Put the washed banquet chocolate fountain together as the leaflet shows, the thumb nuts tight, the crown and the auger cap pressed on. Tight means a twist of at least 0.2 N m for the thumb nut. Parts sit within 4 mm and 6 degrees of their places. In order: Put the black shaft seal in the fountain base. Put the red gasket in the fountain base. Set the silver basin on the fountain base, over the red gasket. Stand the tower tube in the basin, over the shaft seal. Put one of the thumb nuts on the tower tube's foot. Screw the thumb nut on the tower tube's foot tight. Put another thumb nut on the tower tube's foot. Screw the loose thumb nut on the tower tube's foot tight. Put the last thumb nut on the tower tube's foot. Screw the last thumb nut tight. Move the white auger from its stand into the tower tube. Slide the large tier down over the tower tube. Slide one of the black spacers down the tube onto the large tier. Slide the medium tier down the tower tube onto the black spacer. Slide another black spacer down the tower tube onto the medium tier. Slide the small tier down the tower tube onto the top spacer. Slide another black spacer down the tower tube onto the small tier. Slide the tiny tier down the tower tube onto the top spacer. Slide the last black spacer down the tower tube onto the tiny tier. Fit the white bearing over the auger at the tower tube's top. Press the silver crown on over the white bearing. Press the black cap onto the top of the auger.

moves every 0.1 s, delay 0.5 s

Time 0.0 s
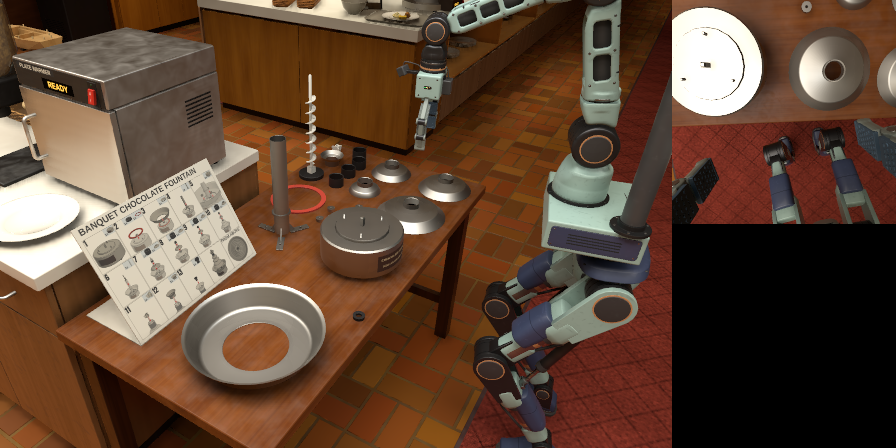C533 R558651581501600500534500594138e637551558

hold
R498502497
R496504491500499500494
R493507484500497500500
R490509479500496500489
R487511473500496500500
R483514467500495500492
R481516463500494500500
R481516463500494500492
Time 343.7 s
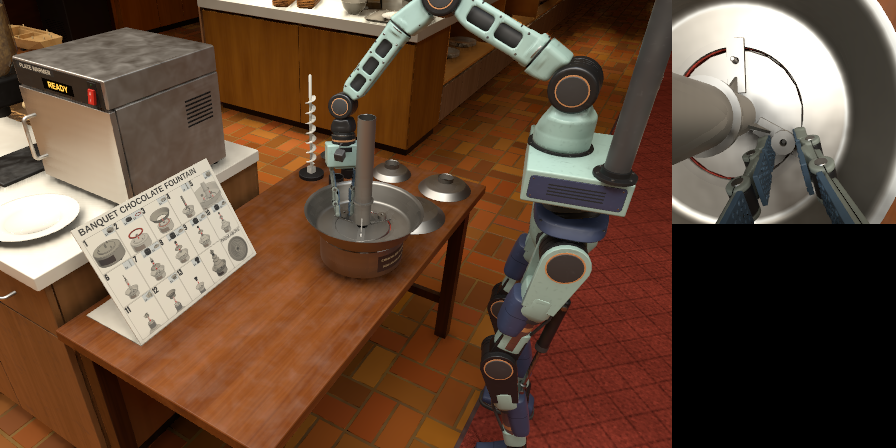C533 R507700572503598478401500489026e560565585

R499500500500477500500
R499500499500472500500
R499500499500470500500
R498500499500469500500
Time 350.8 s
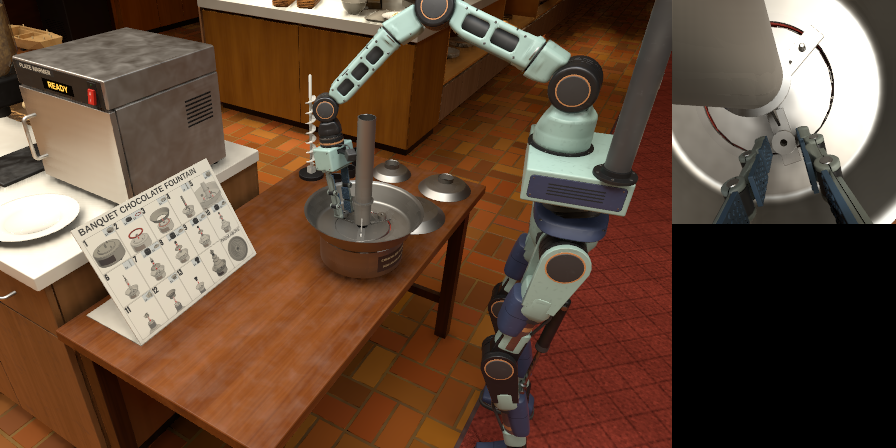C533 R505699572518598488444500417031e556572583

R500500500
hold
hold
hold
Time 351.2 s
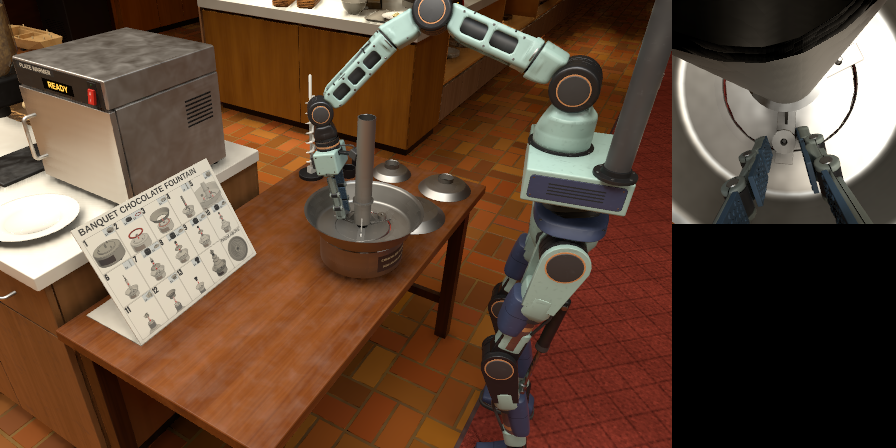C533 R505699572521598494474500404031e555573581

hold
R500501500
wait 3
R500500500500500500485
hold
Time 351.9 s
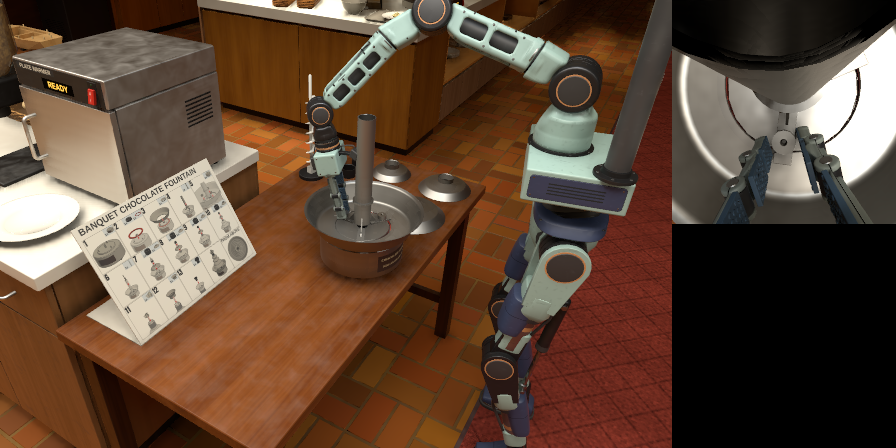C533 R505699572521598495475500403031e555574581

hold
hold
hold
hold
R500500501500504500500
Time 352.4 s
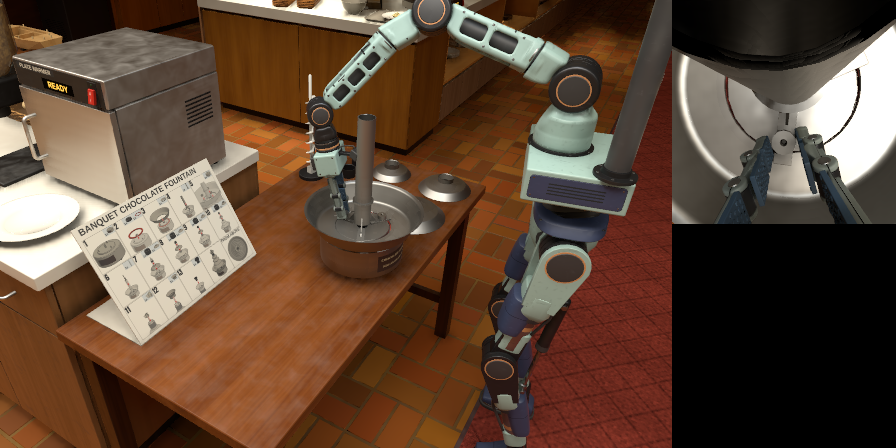C533 R505700572521598495475500403024e555574581

R501500501500509500500
R501500501500513500500
R501500501500515500500
R501500501500517500500
R501500501500518500500
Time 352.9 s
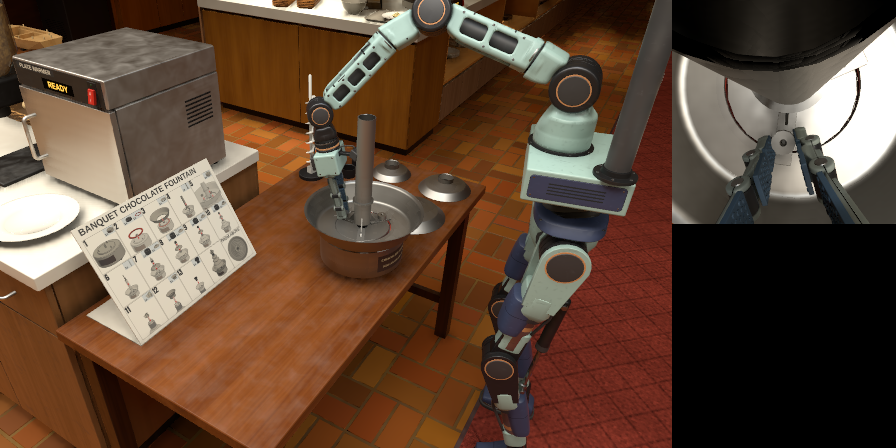C533 R505700572521598494472500404024e555574582

R501499501500517500500
R501499501500517500500
R501499501500517500500
R501499501500517499500
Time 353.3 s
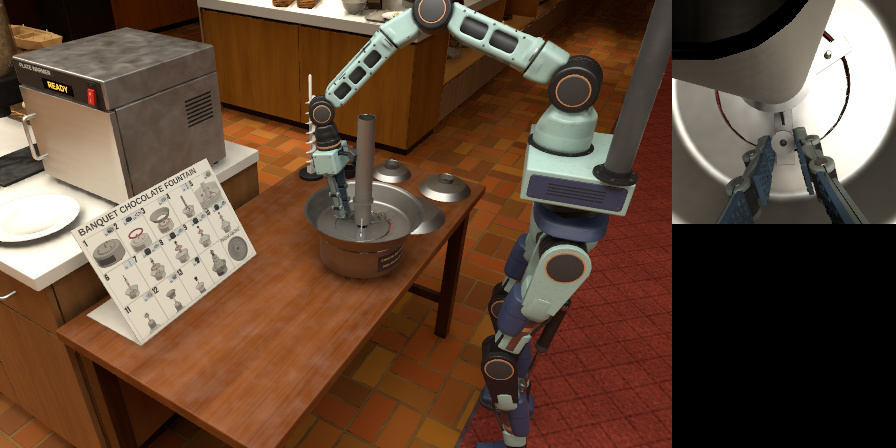C533 R505700572519598490452500412024e556573583

R501499501500517499500
R501500501500517500500
R501499501500518500500
R501499501500517500500
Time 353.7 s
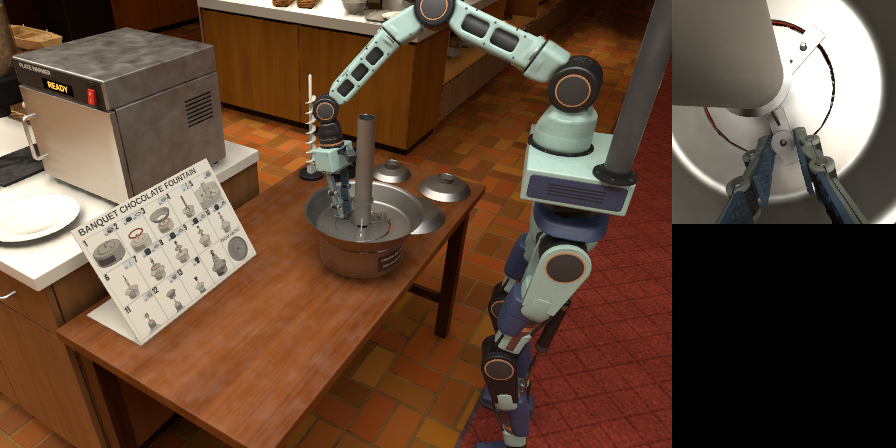C533 R505700572515598485430500428024e557571585

R501499500500517499500
R501499500501517499500
R501499500501517500500
R501499500500517500500
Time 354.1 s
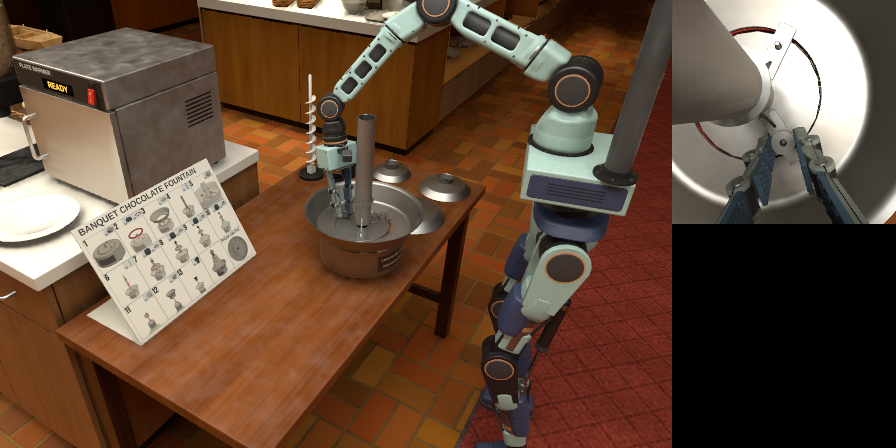C533 R506700572511598481414500449024e559569586

R501499500500514499500
R501499500500510499500
R501499500500505500500
hold
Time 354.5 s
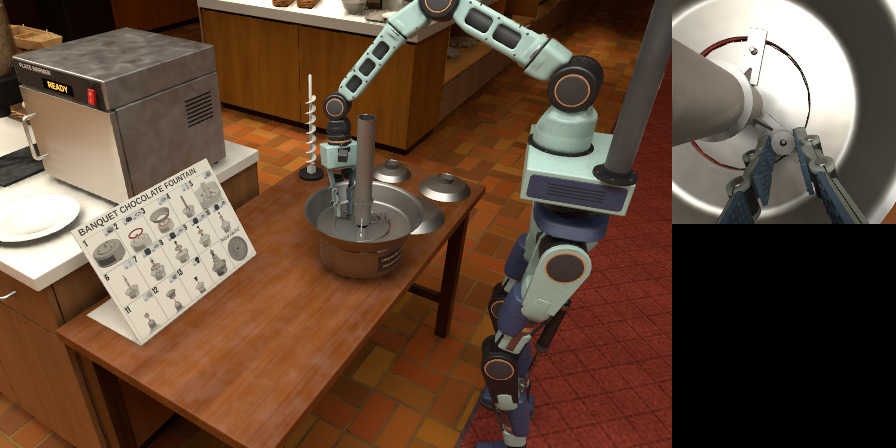C533 R506700572506598479404500473024e560566586

hold
R501499500500500500515
R501499500500500500507
hold
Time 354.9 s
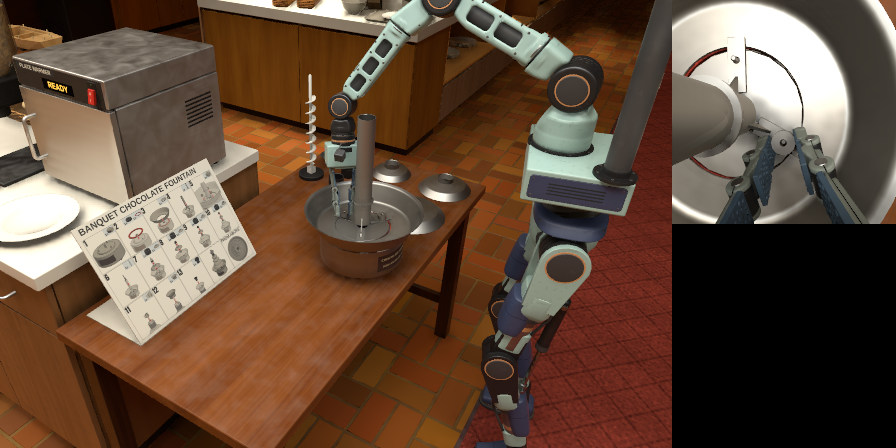C533 R507700572502598478401500489024e561564586

hold
R499501500500499500500
R499500500500493500500
R499500500500485500500
R498500500500477500500
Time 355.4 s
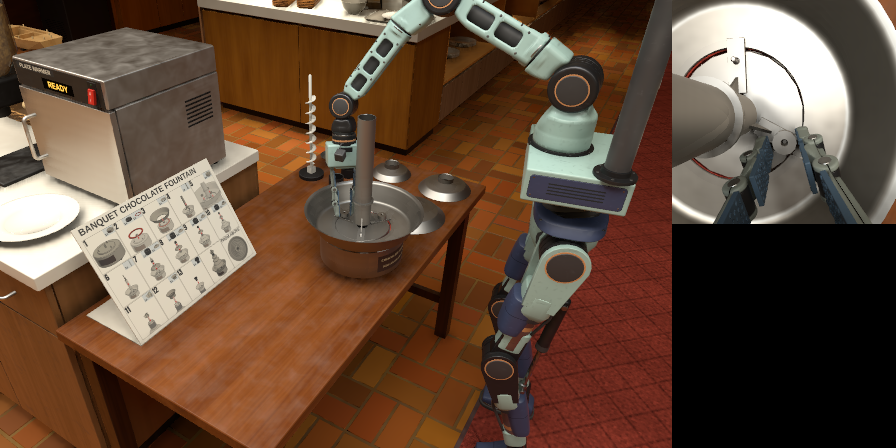C533 R507699572502598478401500489031e561564586

R499501499500472500500
R499500499500469500500e493510495
R499500499500469500500
R498500499500469500500
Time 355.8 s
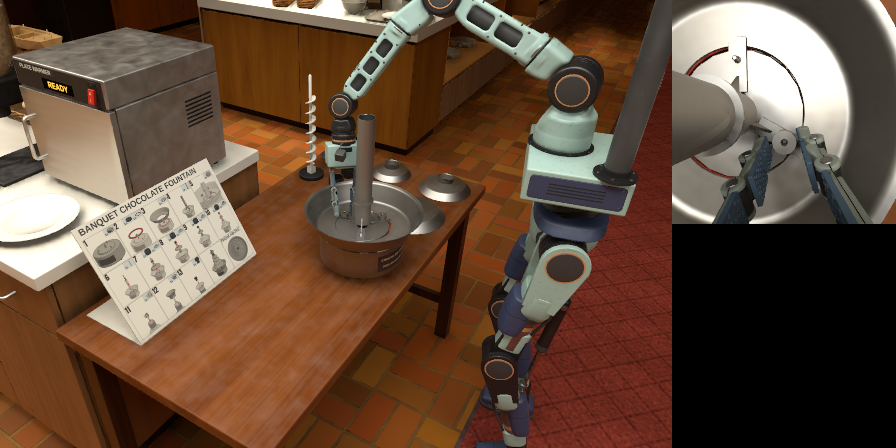C533 R507699572504598479402500481031e560565586

R498500499500469500500
R499500499500469500500
R500501498500470500500
R499500499501476500500
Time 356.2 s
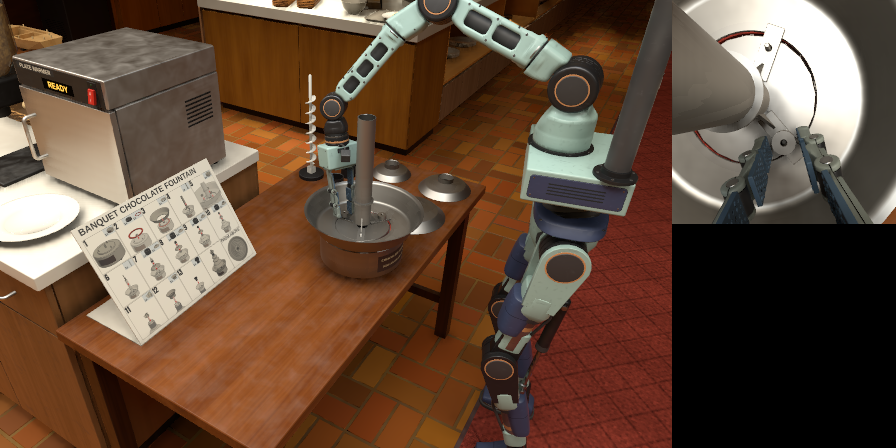C533 R506699572513598482419500442031e558570585

R500500499501482500500
R500500500500490500500
hold
hold
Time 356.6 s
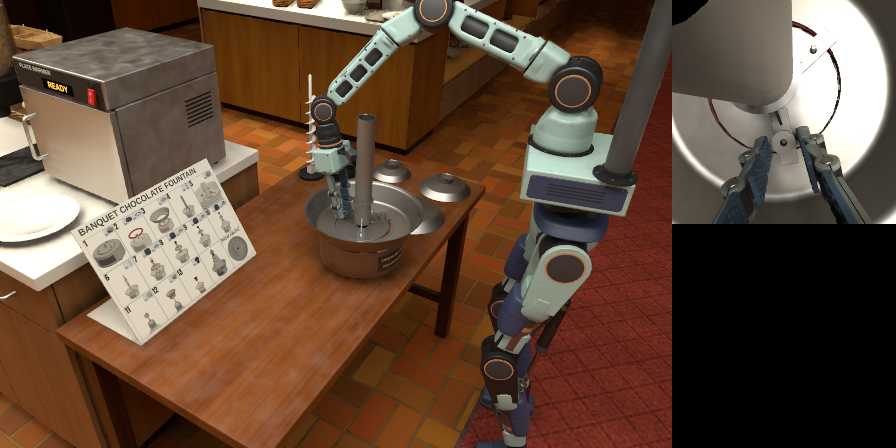C533 R505699572520598490454500411031e555573583

R500500500500500500500
R500500500500500500485
hold
hold
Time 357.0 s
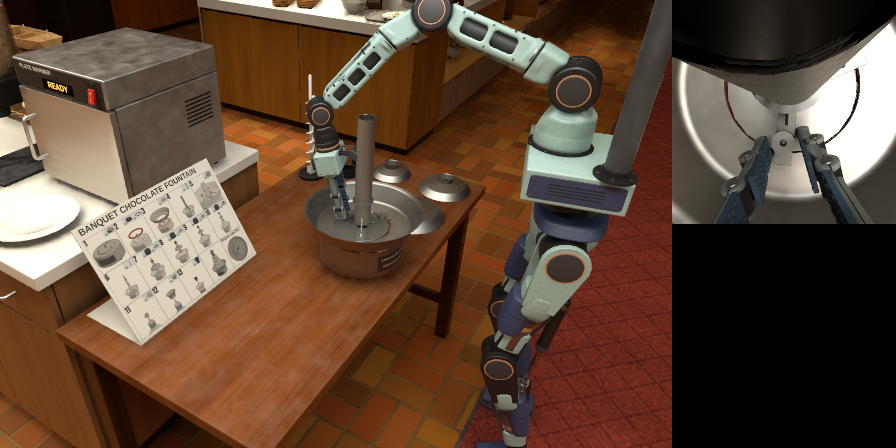C533 R505699572521598495475500403031e555574582

R500500500
hold
hold
R500500500500504500500
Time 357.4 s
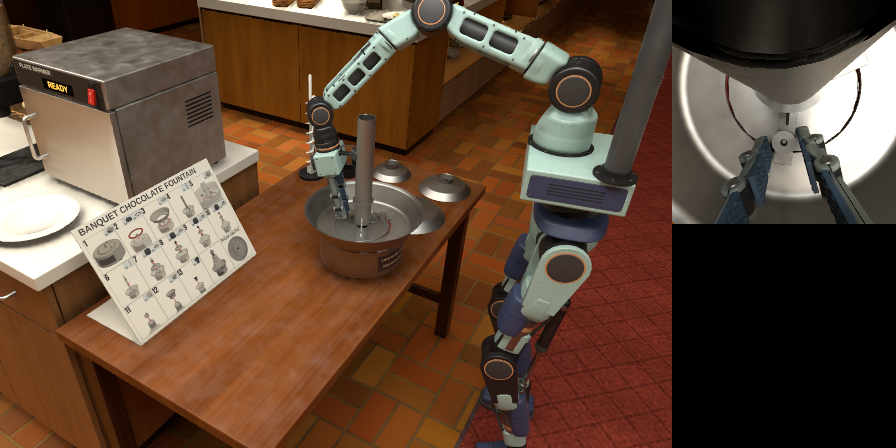C533 R505700572521598495475500403023e555574582

R500500501500508500500
R501500501500513500500
R501500501500516500500
R501500501500517500500
R501500501500517500500
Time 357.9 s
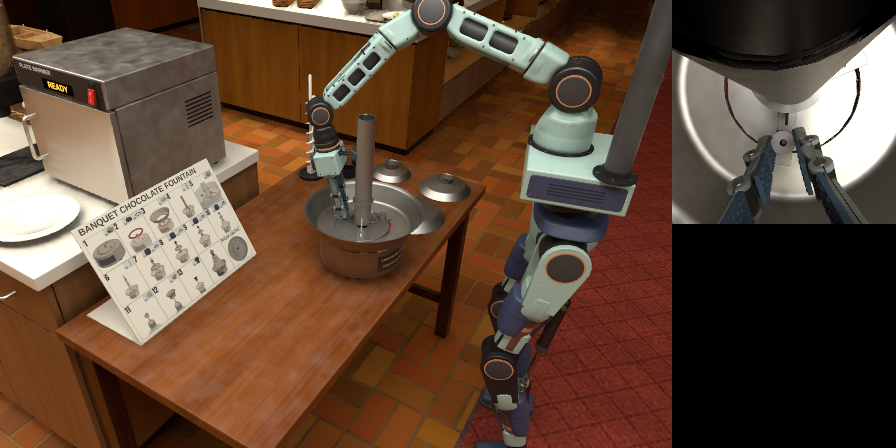C533 R505700572521598494473500404023e555574582

R501500501500517500500
R501500501500518499500
R501500501500518499500
R501500501500517500500
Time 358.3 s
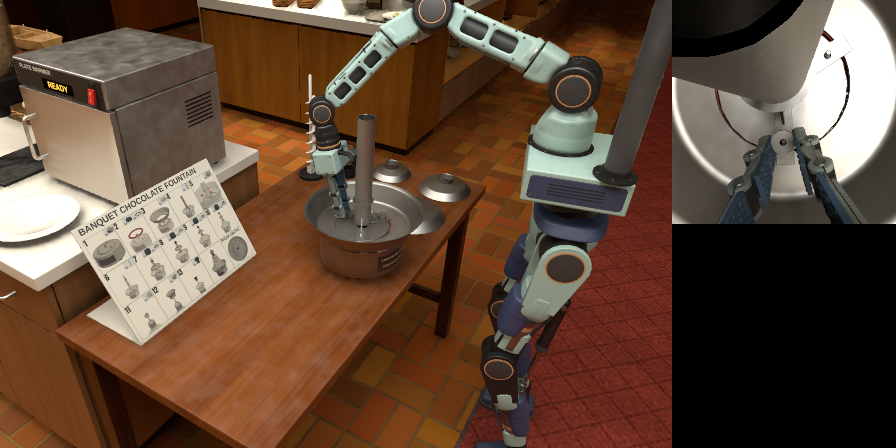C533 R505700572519598490452500412023e556573583

R501500500500517500500
R501500500500517500500
R501500500501513499500
R501500500501508499500
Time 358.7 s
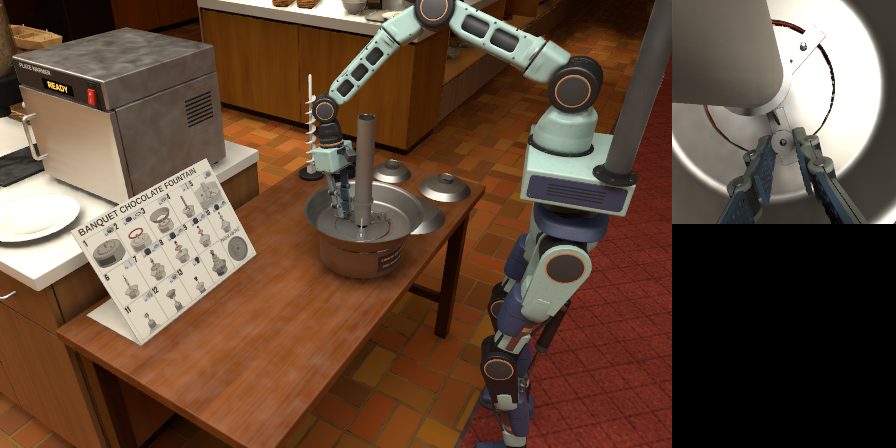C533 R505700572516597484430500428023e557571585

R501500500500506500500
R500500500500499500500
hold
hold
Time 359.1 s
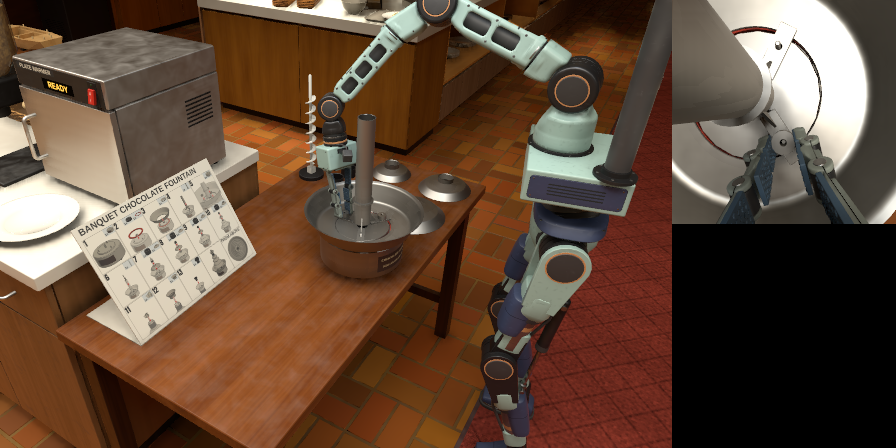C533 R506700572512598481416500446023e558569586

hold
hold
R500500500500500500515
R500500500500500500508
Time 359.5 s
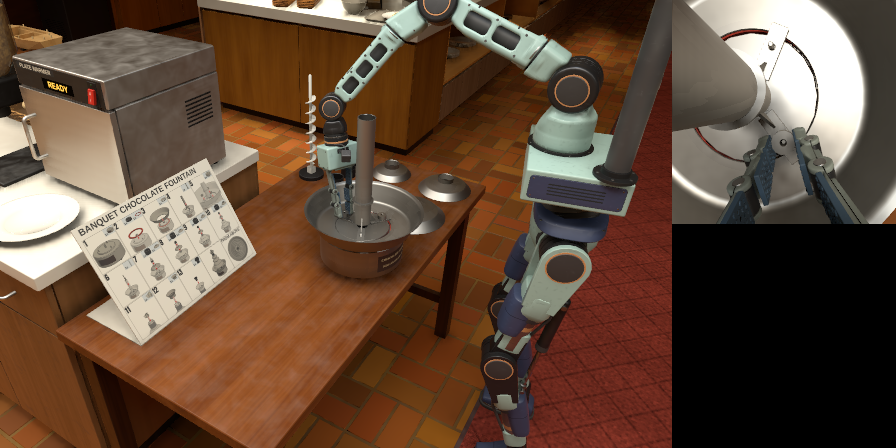C533 R506700572512598482415500448023e558569586

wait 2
R500500500500499500500
R500500500500496500500
R499500499500493500500
R499500499500488500500
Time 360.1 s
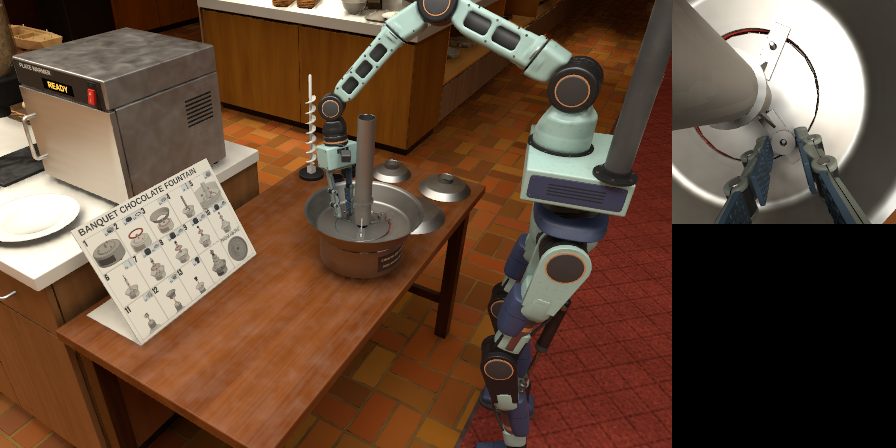C533 R506700572512598482415500448031e558569586

R499500500500485500500
R500500500500483500500
R500500499500483500500
R499500499500483500500
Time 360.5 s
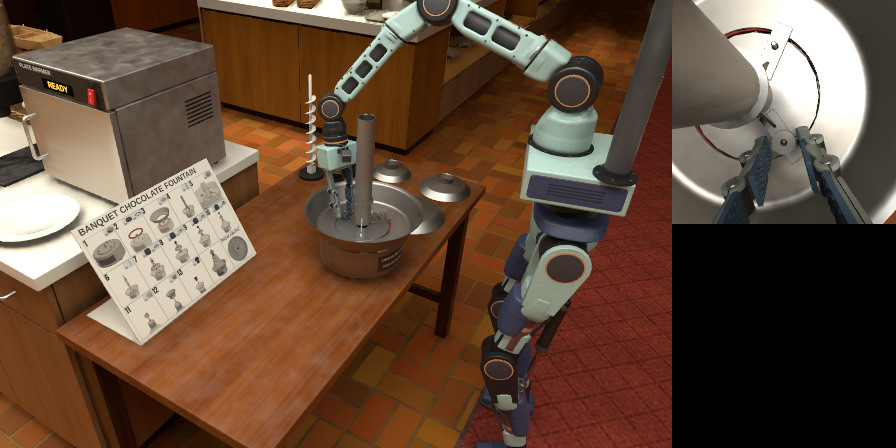C533 R506700572512598482417500444031e558570585

R499500500500483500500
R500500500500483500500
R500500499500484500500
R500500498500483500500
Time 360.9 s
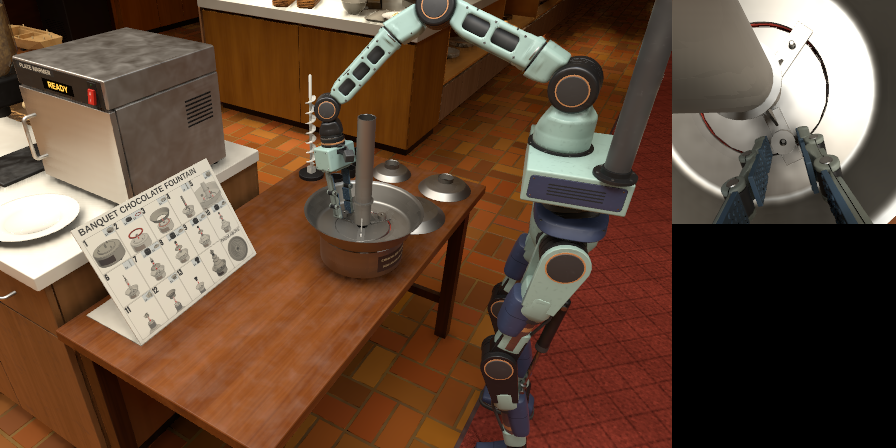C533 R506700572516598485432500427031e557572585

R499500499500483500500
R500500500500487500500
R500501500500490500500
R500500500500494500500
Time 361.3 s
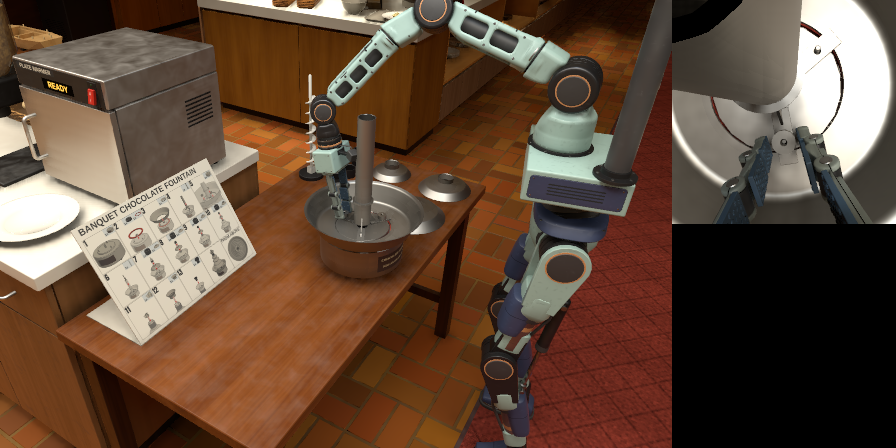C533 R505699572519598490453500412031e556573584

hold
R500500500
hold
hold
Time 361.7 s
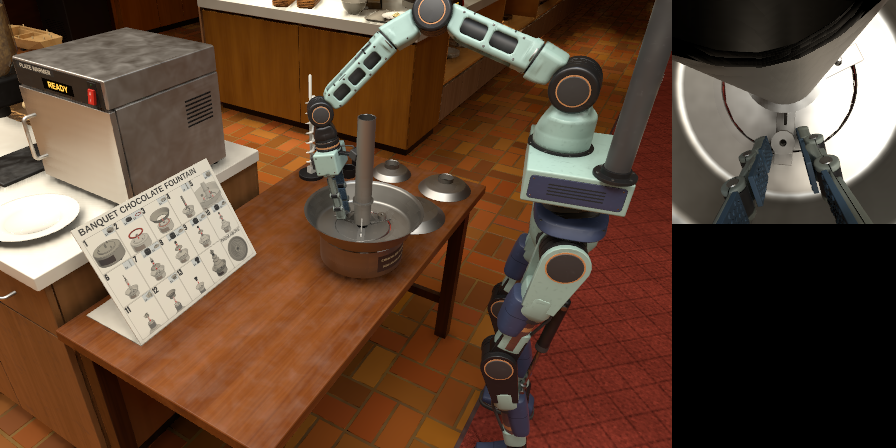C533 R505700572521598494473500404031e555574583

hold
R500500500500500500480
hold
hold
hold
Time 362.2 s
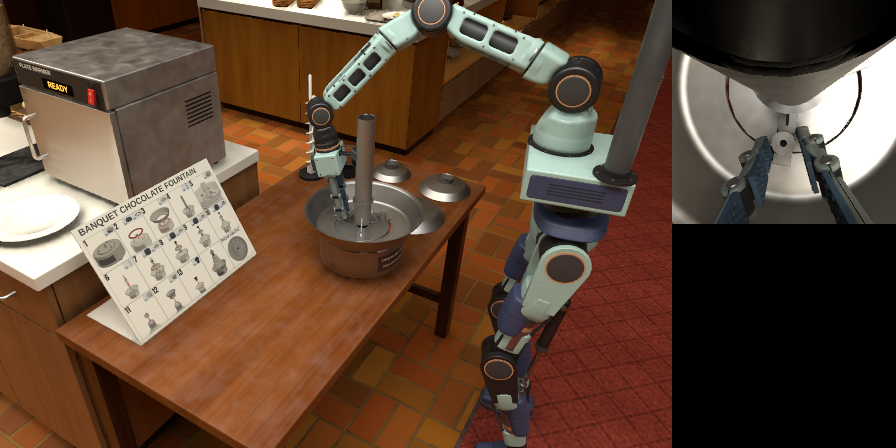C533 R505700572521598495477500403031e555574583

hold
hold
R500500500500504500500
R500499500500508500500
R500499501500509500500
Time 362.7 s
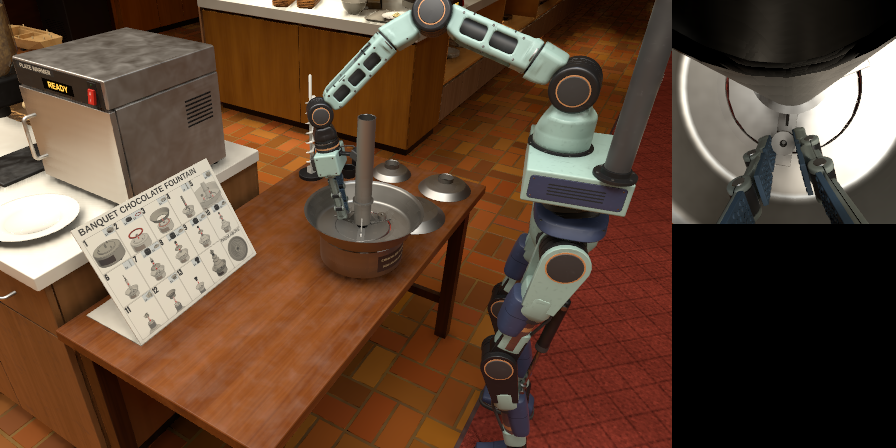C533 R505700571522598495477500403022e555574583

R500499501500509500500
R500499501500507500500
R500499500500505500500
R500499500500504500500
R500499500500504500500
